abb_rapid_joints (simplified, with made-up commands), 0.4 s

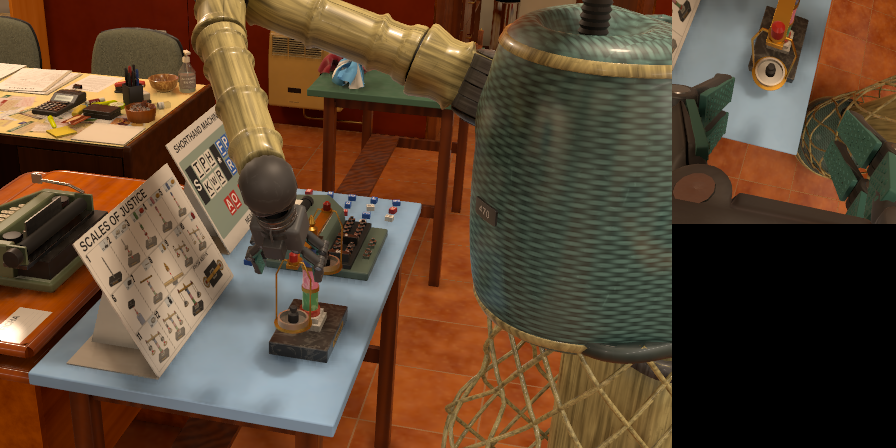R joints 113 37 56 131 -71 -92 -151, 456 -183 292, -31 -45 -84, -82 57 0, 90. Torso joints 799. Base. Camera 889 1096 997, -34 -84 -42, -93 36 3
MoveAbsJ [113.0,36.8,56.4,130.9,-70.8,-92.4,-150.6], v10, fine, tool0;
g_MoveTo 90.5;
Set_torso [798.5];
Set_base [0.0,0.0,0.0];

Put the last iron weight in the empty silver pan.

Stop;
